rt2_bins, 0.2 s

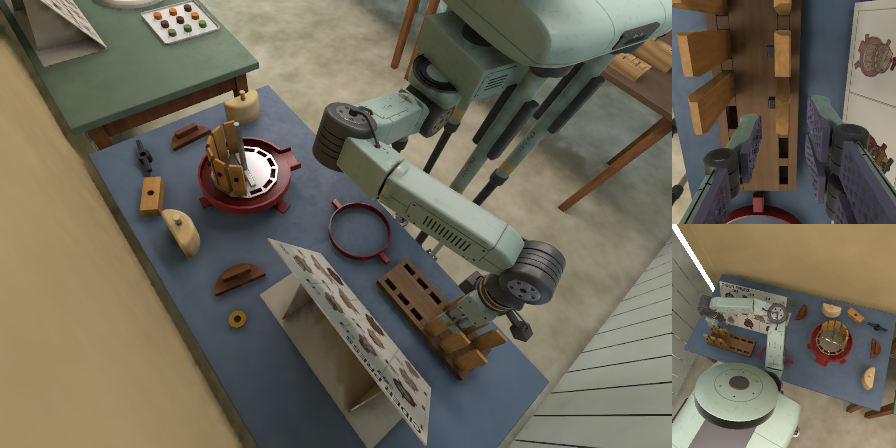R 429 452 179, 0 -1 -100, 99 17 0, 30. Base. Camera 804 453 840, -33 -39 -86, -87 47 12

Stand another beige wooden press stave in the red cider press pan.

0 128 128 126 128 128 128 191 128 128 128
